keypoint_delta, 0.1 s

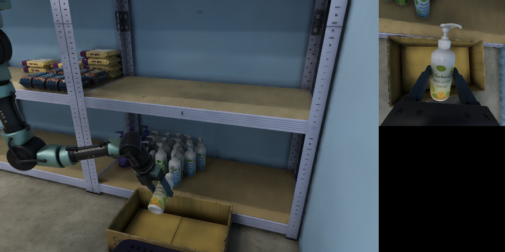R -94 571 746, 31 91 28, 90 -19 -39, 52. Camera 780, 0 39 92, 100 0 0

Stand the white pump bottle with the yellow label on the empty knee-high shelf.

R500493498512496501494499508
